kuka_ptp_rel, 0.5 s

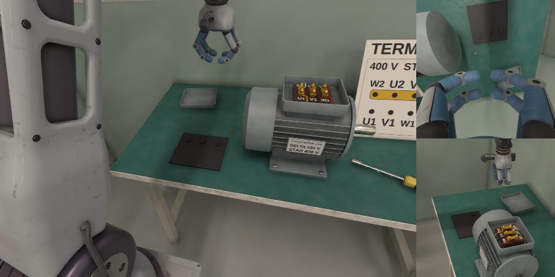R joints 8 22 91 3 64 -93, 881 -63 267, 6 5 -100, 11 99 5, 15, tips 18 -16 131, 18 16 131, -18 16 130, -18 -15 131. Torso joints 305. Base. Camera 275 -215 535, 70 23 -68, 25 -96 -7

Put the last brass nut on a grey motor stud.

PTP_REL {A1 -0.16, A2 4.31, A3 2.49, A4 0.24, A5 -5.13, A6 -20.42}
GRIP(15.3)
